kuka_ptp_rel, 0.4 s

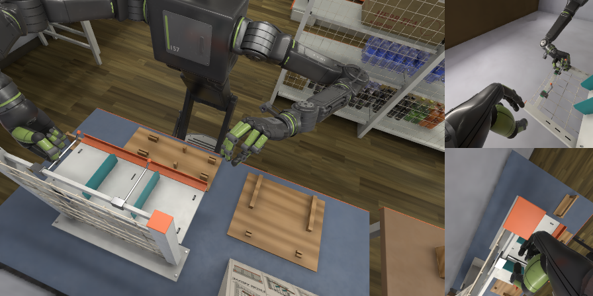R joints 100 28 -87 66 112 -80 138, 602 -61 1156, 15 89 -44, -5 -44 -90, 6, tips 18 32 106, 18 62 107, 6 43 74, -10 41 65, -22 39 59. L joints 137 103 -134 129 154 -5 -90, 459 283 1199, 83 -30 -48, -27 53 -80, 22, tips 15 -28 124, 24 -65 126, 6 -65 125, -10 -40 66, -21 -39 59. Torso joints 472. Base. Camera 734 313 1632, -55 -11 -83, -36 93 11

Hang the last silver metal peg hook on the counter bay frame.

R: PTP_REL {A1 0.34, A2 1.27, A3 0.43, A4 0.22, A5 0.23, A6 -1.03, A7 -0.70}
R: GRIP(6.1)
R: SET_ring({ring_x 0.0, ring_y -1.0, ring_z 0.7})
L: GRIP(21.7)
